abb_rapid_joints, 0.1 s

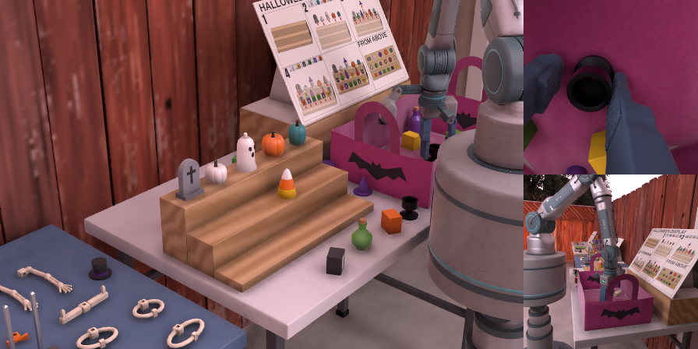R joints 45 49 118 1 13 4, 355 -325 24, 0 0 -100, 77 64 0, 46. Torso joints 208. Base. Camera -425 1415 861, 54 -72 -43, -80 -60 -1
MoveAbsJ [45.1,49.3,117.7,0.8,12.9,4.1], vmax, fine, tool0;
g_MoveTo 46.3;
Set_torso [208.3];
Set_base [0.0,0.0,0.0];

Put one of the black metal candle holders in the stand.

MoveAbsJ [45.2,49.1,117.8,0.8,13.0,4.0], vmax, fine, tool0;
g_MoveTo 22.3;
Set_base [0.1,0.2,0.0];
